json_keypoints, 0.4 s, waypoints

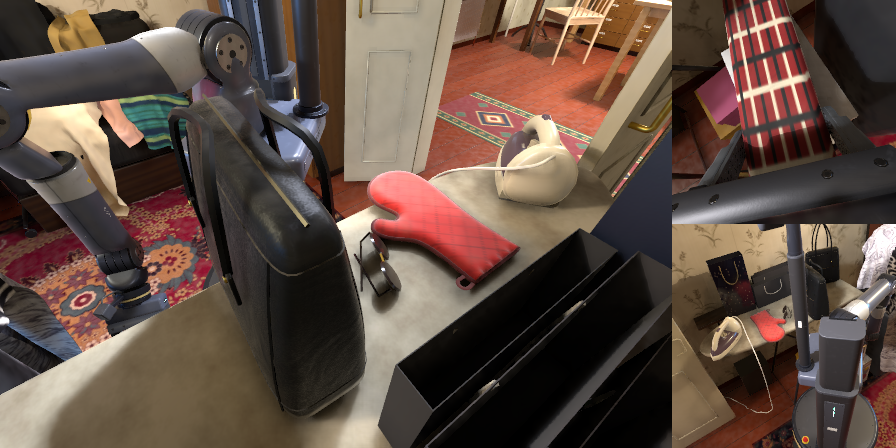R 456 -111 580, 53 29 -80, 48 -88 0, 84. Camera 697 341 1277, -71 -12 -70, -16 99 -1
{"arm": {"points": [392.2, -145.9, 675.8, 431.1, -65.4, 580.3, 480.7, -157.1, 580.1]}}

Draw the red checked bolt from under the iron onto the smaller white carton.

{"arm": {"points": [391.6, -145.1, 654.7, 433.1, -67.9, 559.9, 478.7, -152.1, 559.6]}}
